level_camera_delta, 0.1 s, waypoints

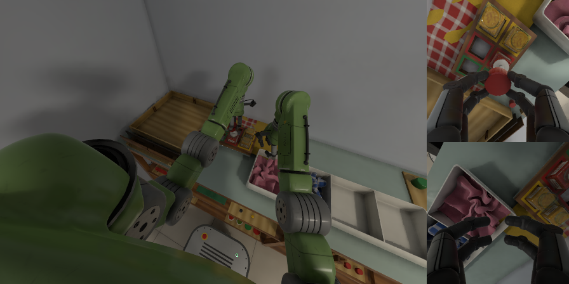R 244 532 364, 0 100 1, -29 -1 96, 21, tips 18 -19 130, 18 19 131, -18 18 130, -18 -18 131. L 96 521 507, -2 100 -1, 12 -1 -99, 30, tips 18 23 146, 18 -23 146, -18 -23 146, -18 23 146. Base. Head 26 53. Camera 677, 0 80 60, 100 0 0

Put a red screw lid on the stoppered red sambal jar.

R515509484499500499501t500500500i500501500m500499499r500500500 L515511491500499499486t500488496i501517494m501517494r501484494 B500501500 E496500
